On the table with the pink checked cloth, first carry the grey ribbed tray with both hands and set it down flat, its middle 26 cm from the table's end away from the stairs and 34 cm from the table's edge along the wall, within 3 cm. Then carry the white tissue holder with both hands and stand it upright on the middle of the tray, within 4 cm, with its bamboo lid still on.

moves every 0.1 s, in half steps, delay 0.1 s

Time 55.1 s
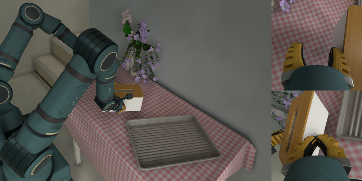C535 R508663446536564568550548428000e487558370 L496662495559579514525499403065e402573477

R589496452 L602498416e584512470
R587498451 L599498416e581516467
R587496451 L599498416e580522469
R589496452 L600496415e578524467
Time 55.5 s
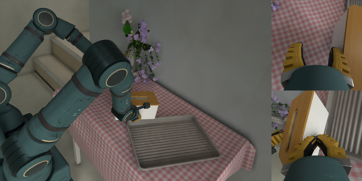C535 R525663434536564568550548428000e493559360 L513662484559579514525499403065e414575473

R587496454 L596498416e575528465
R587498451 L597498415e575534462
R587498451 L599498413
R587498454 L597498415
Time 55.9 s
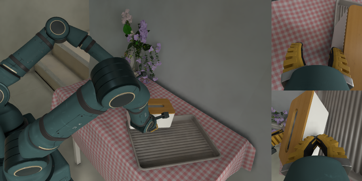C535 R547663419536564568550548428000e502565341 L534662468559579514525499403065e433584465

R581500459 L591500420
R574504463e532552432 L584504424
R564514468e533556444 L573516431
R550524479e530552462 L557528441
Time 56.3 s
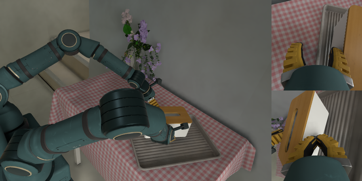C535 R564664407536564568550548428000e508576326 L552663456559580514525499403065e446594457

R532532493 L539536455
R517536504 L524540466
R505532512 L514534475
R498524514 L507526477
